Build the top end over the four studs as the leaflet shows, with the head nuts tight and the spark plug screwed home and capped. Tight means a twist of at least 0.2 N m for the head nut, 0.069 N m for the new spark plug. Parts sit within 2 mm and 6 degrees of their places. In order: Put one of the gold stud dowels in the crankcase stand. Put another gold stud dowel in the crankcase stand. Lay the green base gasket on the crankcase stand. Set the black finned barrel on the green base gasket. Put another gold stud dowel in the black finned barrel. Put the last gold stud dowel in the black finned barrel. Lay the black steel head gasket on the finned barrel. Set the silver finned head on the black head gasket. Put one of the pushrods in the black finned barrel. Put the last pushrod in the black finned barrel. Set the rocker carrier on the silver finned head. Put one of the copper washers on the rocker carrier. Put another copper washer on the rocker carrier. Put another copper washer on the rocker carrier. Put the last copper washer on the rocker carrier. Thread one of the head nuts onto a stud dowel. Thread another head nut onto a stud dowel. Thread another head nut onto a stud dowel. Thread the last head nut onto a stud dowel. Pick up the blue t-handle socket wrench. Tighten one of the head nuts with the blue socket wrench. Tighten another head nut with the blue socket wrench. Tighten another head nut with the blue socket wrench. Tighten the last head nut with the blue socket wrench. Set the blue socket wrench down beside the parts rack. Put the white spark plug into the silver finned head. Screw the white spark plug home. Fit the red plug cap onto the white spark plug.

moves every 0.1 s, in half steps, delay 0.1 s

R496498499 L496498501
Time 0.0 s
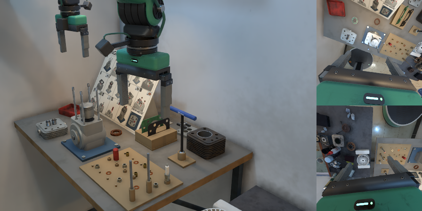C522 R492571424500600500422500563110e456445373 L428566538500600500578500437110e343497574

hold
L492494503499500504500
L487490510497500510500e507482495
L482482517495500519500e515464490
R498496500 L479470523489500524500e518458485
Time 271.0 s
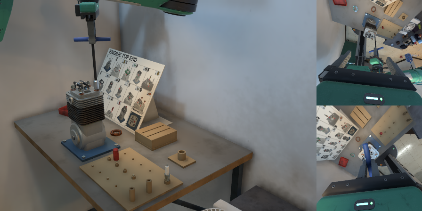C522 R446555532500600500495500400013e512511468 L458513579472583452579491439110e381457589

R496500501500620500500
R496500501500620500500
R496500501500618500500
R496500501500618500500
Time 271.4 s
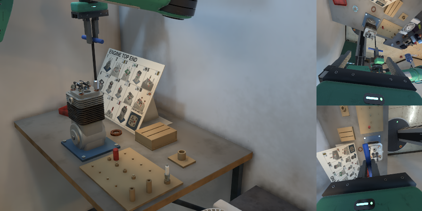C522 R446555532500600500419500442013e511513468 L458513579472583452579491439110e381458589

R498500500500618500500
R498500500502618500500e499510496
R496500501502620500500
R496500501502620500500e500500498
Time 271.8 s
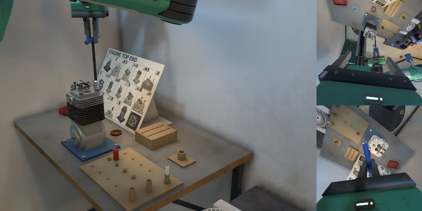C522 R446555531500600499404500526013e511516468 L458513579472583452579491439110e381458589

R496500501502618500500e504486497
R498500500502618500500
R498502500502620500500e499508496
R498500500500620500500
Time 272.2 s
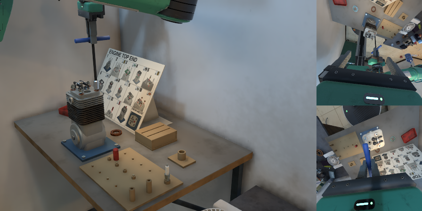C522 R446555531500600500460500592013e511515468 L458513579472583452579491439110e381458589

R498500500500610500514
R496500501502568498509
R496500499502524498500
R496498499500504500500
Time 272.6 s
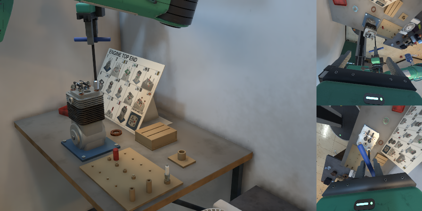C522 R446555532500600500523500597022e510518468 L458513579472583452579491439110e381458589

hold
hold
hold
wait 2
R496472501500450500540
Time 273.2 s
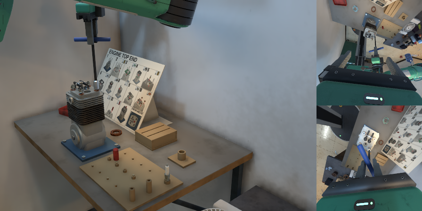C522 R446555531500600500523500597022e510518468 L458513579472583452579491439110e381457589

R496452501500400500540e510452511
R496464501500382500540e513436506
R496486499500382500540e508456501
R498496498500382500524
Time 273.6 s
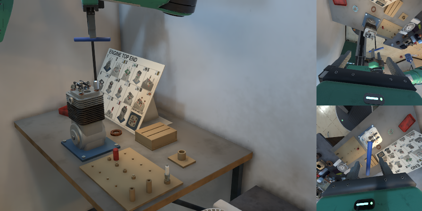C522 R446549532500600500466500594067e512509469 L458513579472583452579491439110e381458589

R498500498500382500500
R498500500500382500500
R496498501500380500500
R496498499500380500500
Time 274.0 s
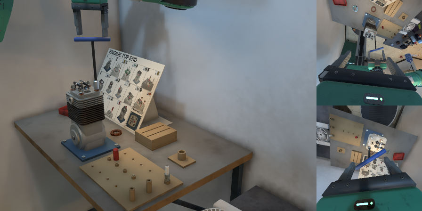C522 R446549532500600500402500522091e512507469 L458513579472583452579491439110e381458589

R496498499500382500500e504488497
R498498498500382498500
R498498498502382498500
R496500499500382500500
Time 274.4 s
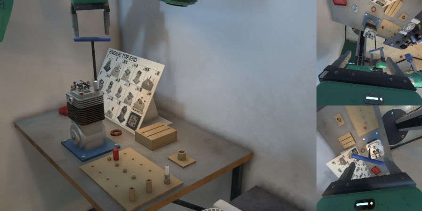C522 R446549532500600500415500447091e513505469 L458513579472583452579491439110e381458589

R498500500500382500500
R498500500500380500500
R496498499500380500500e500494500
R496498499500382500500
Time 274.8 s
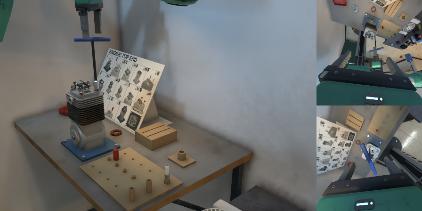C522 R446549532500600500500500400091e513504468 L458513579472583452579491439110e381457589

R496498501500382500500
R496498501500382500500
R496498501502382500500e502488500
R496498499502382500500
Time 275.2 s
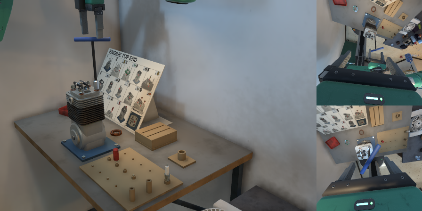C522 R446549532500600499570500429091e513504469 L458513579472583452579491439110e381457589

R496498499500382500500
R496498499500380500500
R498502500500388500500
R498522500502432500500
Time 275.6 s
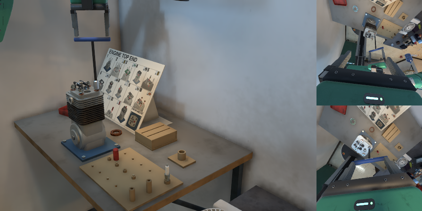C522 R446549531500600500599500510091e513502469 L458513579472583452579491439110e381458589

R496538499502476500500
R496530499
hold
hold
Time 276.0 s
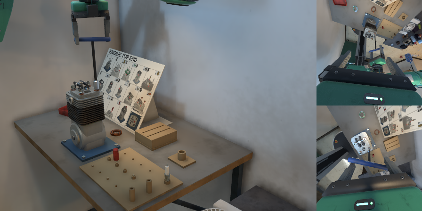C522 R446555531500600500592500540091e513505468 L458513579472583452579491439110e381458589

hold
R498498498
R498498498500508500460
R496498499500550500460
R496498501500594500460
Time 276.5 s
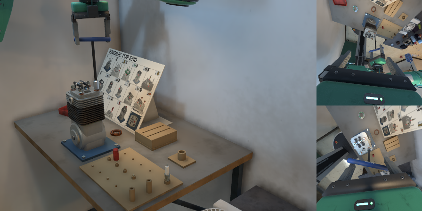C522 R446555531500600501594500533071e513506468 L458513579472583452579491439110e381458589

R498500500498614500460e498504502
R498500500498618500490
R498498498500620498490
R496498499500620498488
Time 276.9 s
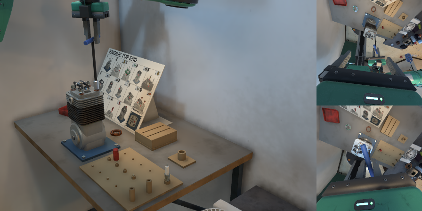C522 R446555532500600500592500462020e513507468 L458513579472583452579491439110e381458589

R496498499500618500500
R496498499500618500500
R496498499500618500500
R496500501500618500500e498508500
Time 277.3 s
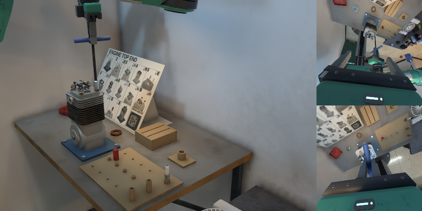C522 R446555532500600500528500404013e512510468 L458513579472583452579491439110e381458589

R496498501500620500500
R496498499500620500500
R496498501500618500500
R496498501500618500500
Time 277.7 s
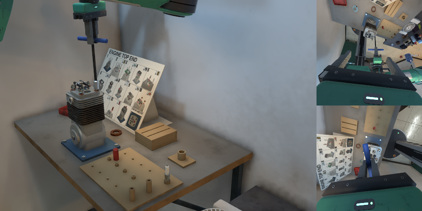C522 R446555531500600500442500418013e512512468 L458513579472583452579491439110e381457589

R496498501502620500500
R496498499502620500500e498510498
R496498501502618500500
R496500501502618500500
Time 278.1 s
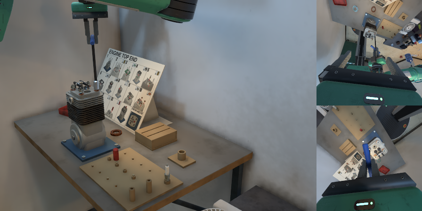C522 R446555531500600499400500494013e511515468 L458513579472583452579491439110e381457589

R496500501502618500500
R498500500502618500500e498504498
R498500500502620500500e506482497
R498500500500620500500
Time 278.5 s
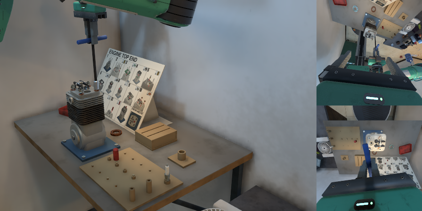C522 R446555531500600500432500573013e510517468 L458513579472583452579491439110e381458589

R498500500500618500500
R498500500500610498514e498508500
R498500498502570498509
hold
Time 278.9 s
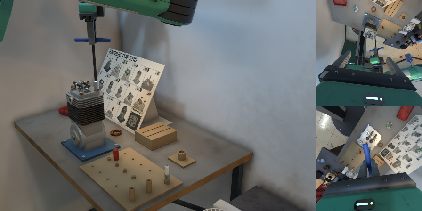C522 R446555531499600500512500599015e511517468 L458513579472583452579491439110e381458589

R496498499500504500500
hold
hold
hold
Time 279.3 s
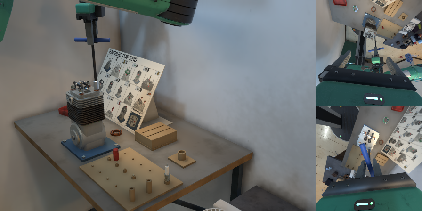C522 R446555531500600500524500597022e511517468 L458513579472583452579491439110e381457589

R496474501500450500540
R496452501500400500540e508458511
R496462501500382500540e511442507
R496486499500382500539e506462501
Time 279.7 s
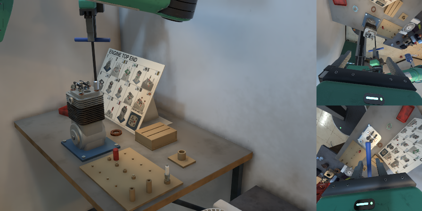C522 R446550531500600500488500599051e511513469 L458513579472583452579491439110e381457589

R498498498500380500500e502482500
R498500498500380500500
R498498500500382500500
R496498501500382500500
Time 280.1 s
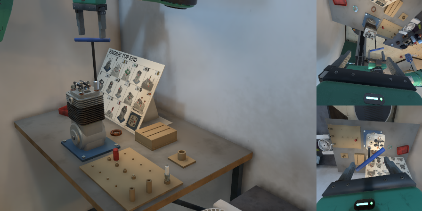C522 R446549531500600500415500552090e512507469 L458513579472583452579491439110e381458589

R496498499500382500500
R496498499500380500500
R496498501502380498500e502492500
R496500501502382498500
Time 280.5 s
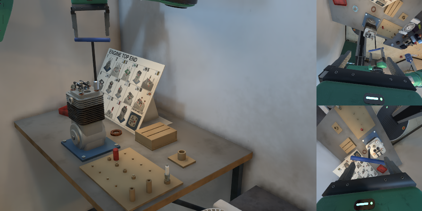C522 R446549531499600500406499466090e513506469 L458513579472583452579491439110e381457589

R498500498500382500500
R498498498498382500500
R498498500500382500500e502490500
R496498501500382500500
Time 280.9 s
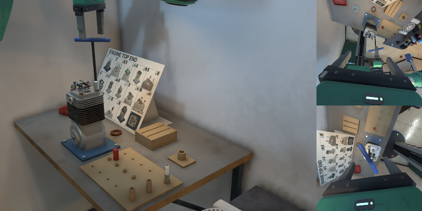C522 R446549532500600500467500406090e513505469 L458513579472583452579491439110e381457589

R496498499500382500500
R496498499500380500500
R496500499502380500500
R498498500502382500500e502490498
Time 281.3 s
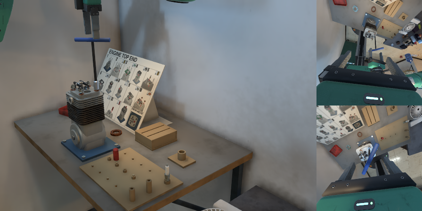C522 R446549532500600499553500415090e513503469 L458513579472583452579491439110e381457589

R498498498500382500500
R496498499500382500500
R496498501500382500500
R498502500500390500500
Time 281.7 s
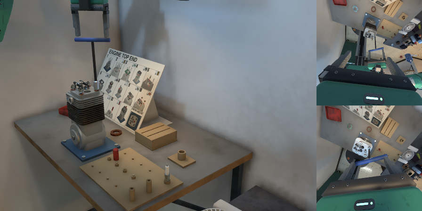C522 R446549531500600500599500488090e513502469 L458513579472583452579491439110e381457589

R498522498502430500500
R496540499
R496530499500496500500
R496510501
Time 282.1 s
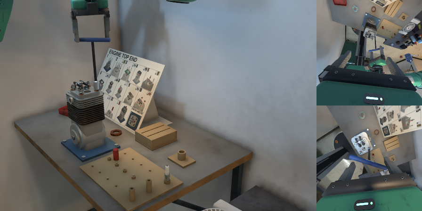C522 R446554531500600500592500540090e513505468 L458513579472583452579491439110e381458589

hold
hold
hold
hold
R498498498500550498460
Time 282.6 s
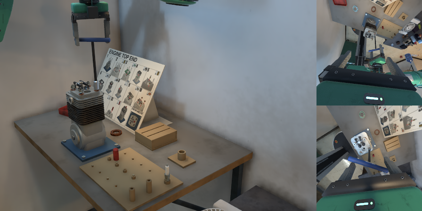C522 R446556532500600500592500540090e513505468 L458513579472583452579491439110e381457589

R498498498500600498460e502500500
R496500501500618500460
R496498501500618500460
R498498500500618500467
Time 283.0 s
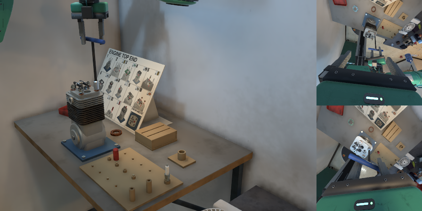C522 R446556532500600500599500483041e513506468 L458513579472583452579491439110e381458589

R498498500500620500500
R498498498500620500500
R496498499500618498500
R496498499500618498500
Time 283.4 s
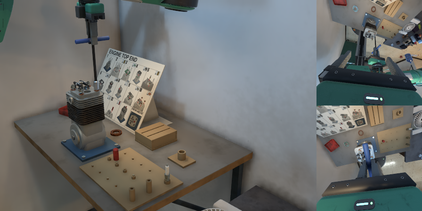C522 R446556532500600500548500412013e512509468 L458513579472583452579491439110e381458589

R496498501500618500500e498508500
R496498501500618500500
R496498501500620500500
R496498501500620500500
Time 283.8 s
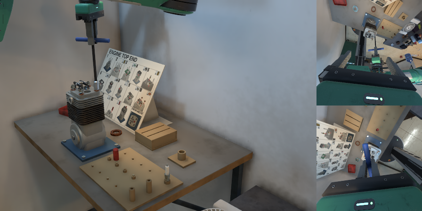C522 R446556532500600500452500412013e512512468 L458513579472583452579491439110e381457589

R498498500500618500500
R496498501502618500500e500508498
R496498501502618500500
R496498501502618500500
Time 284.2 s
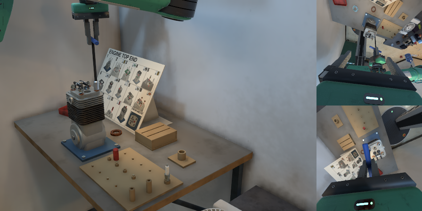C522 R446556532500600499404500471013e511514468 L458513579472583452579491439110e381458589

R496498501502620500500
R496498501502620500500
R498498500502618500500
R498498500502618500500e501496496
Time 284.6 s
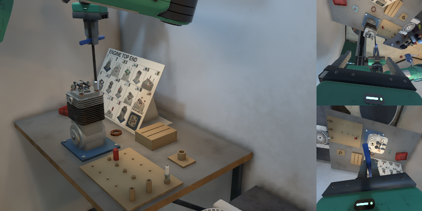C522 R446556531500600499424500566013e510518468 L458513579472583452579491439110e381458589

R498498498502620500500e504480497
R498498498502620500500
R496498501500610498514e500504502
R496498501500568498509
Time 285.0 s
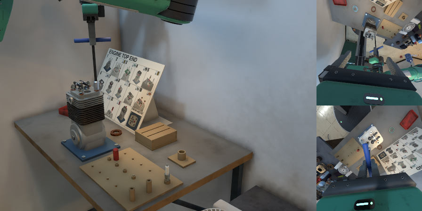C522 R446556531499600500493500600013e511516467 L458513579472583452579491439110e381457589

R496498501500524500500
hold
R498498498
hold
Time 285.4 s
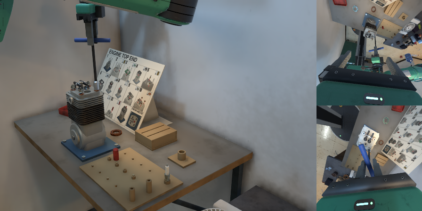C522 R446556532499600500523500597022e511517468 L458513579472583452579491439110e381458589

hold
hold
hold
R496474501500452498540
R496454501502402500540
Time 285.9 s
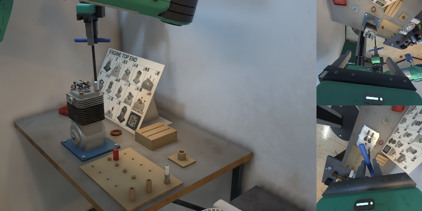C522 R446555531500600500519500598022e511517467 L458513579472583452579491439110e381458589

R496464501500382500540
R498486498500382500537
R498498498500382500500
R496500499500380500500e502488500
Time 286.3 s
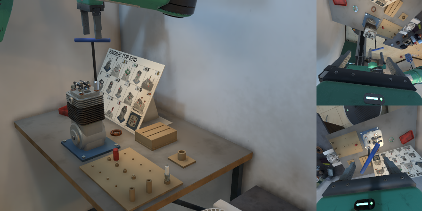C522 R446549532500600500437499578090e511512469 L458513579472583452579491439110e381458589

R496498499500380498500
R496498501500382498500
R496498499500382500500
R496498499500382500500
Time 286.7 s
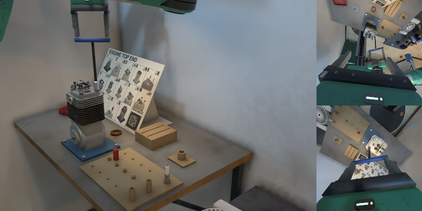C522 R446550532500600500400500500090e512510469 L458513579472583452579491439110e381457589

R498498498500382500500
R496498499500380500500
R496498501500380500500e502488502
R496498501500382498500
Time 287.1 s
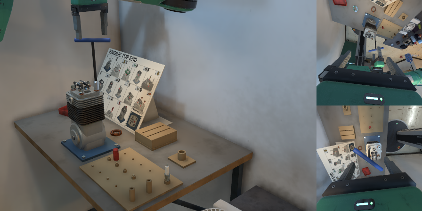C522 R446550531499600500438499422090e512509468 L458513579472583452579491439110e381457589

R498498500500382498500
R496498501500382500500
R498498498500382500500
R498498498502382500500
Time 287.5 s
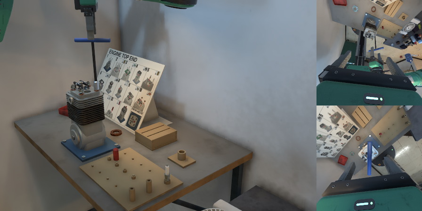C522 R446550532500600499522499402090e512507469 L458513579472583452579491439110e381458589

R498498498502380500500e500492498
R496498499500380500500
R496498501500382500500
R496498501500382500500
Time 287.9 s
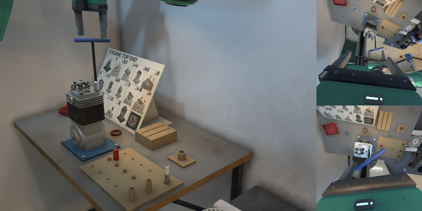C522 R446549531500600500590500456090e513505469 L458513578472583452579491439110e381457589

R498498500500382500500e502488500
R496502499500390500500
R496522499500430500500
R496540499
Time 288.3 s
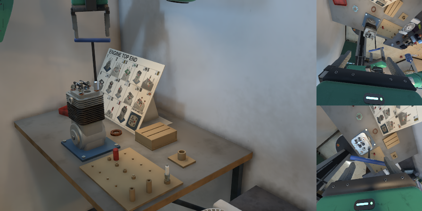C522 R446550531500600500593500536090e513504469 L458513579472583452579491439110e381458589

R498530498
R498510498
hold
hold
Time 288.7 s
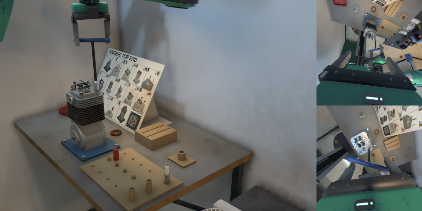C522 R446556531500600500592500540090e513507468 L458513579472583452579491439110e381458589

R496498501500550500460
R496498501500598500460
R498500498500616500460
R498500498500618498460
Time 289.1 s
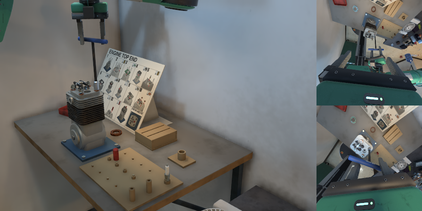C522 R446556532500600500600500494047e513508468 L458513579472583452579491439110e381458589

R496498501500620498490
R496498501500620500490
R496500501500618500500e498508500
R496500501500618500500
